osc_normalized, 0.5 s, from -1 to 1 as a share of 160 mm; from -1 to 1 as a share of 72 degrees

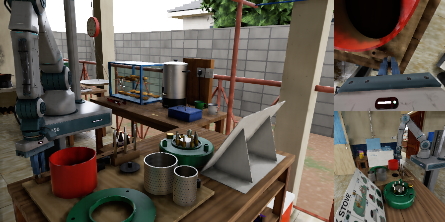R 329 -192 860, 0 0 -100, 38 -93 0, 9. Camera 1156 -418 1279, -67 70 -26, 72 69 2

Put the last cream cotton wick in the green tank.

[0.003, 0.000, 0.144, 0.000, 0.000, 0.000, 0.85]
